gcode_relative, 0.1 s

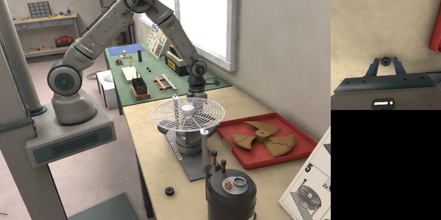R 550 -121 16, 0 0 -100, -23 -97 0, 42. Camera -35 -970 560, 40 80 -44, 87 -48 -8

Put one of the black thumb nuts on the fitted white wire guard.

G91 G1 X0.0 Y0.0 Z0.0 A0.0 B0.0 C0.0 S9.7
